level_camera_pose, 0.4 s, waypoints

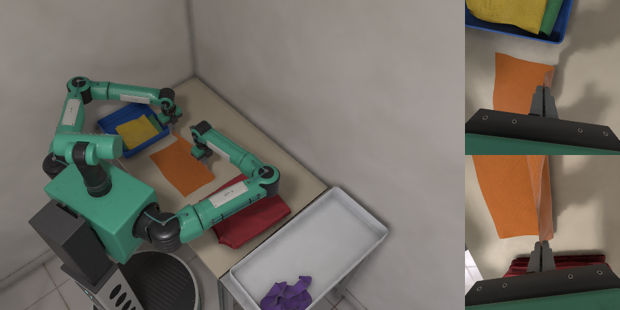R -129 1409 1060, 0 100 -1, 73 1 69, 2. L -298 1410 1261, 0 100 0, 76 0 65, 2. Base. Camera 1543, 0 79 61, 100 0 0
R468852515500600499573501569002 L425852565500600500576500565002 B500500500

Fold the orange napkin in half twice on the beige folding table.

R460858509500600499574501567001 L418858559500600500576500565001
